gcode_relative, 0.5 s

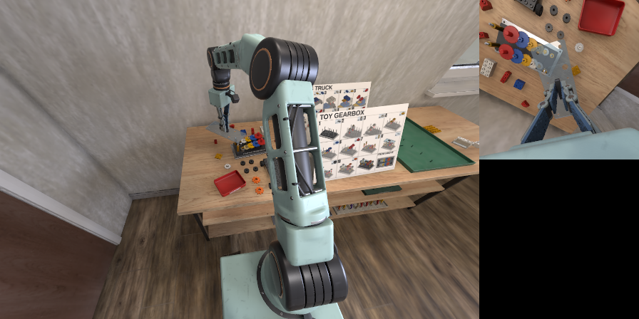R 618 107 154, 0 0 -100, -75 66 0, 11. Base. Head -8 48. Camera -2 124 605, 66 -9 -74, -14 -99 0

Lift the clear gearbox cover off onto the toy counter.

G91 G1 X7.5 Y47.8 Z-7.4 A-0.2 B0.1 C-18.2 S0.0
